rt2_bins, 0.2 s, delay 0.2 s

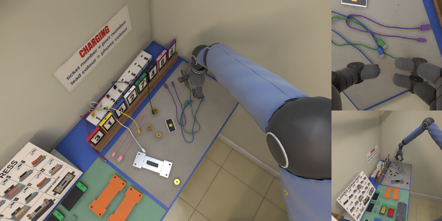R 213 -1038 967, 2 -3 -100, 20 -98 3, 20, tips 0 -22 158, 15 21 160, -15 21 160. Base. Camera 427 -610 1880, -8 -35 -94, -98 19 1

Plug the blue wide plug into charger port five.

0 124 128 111 129 128 142 222 128 128 128 128 128 128 128 128 128 128 128 128
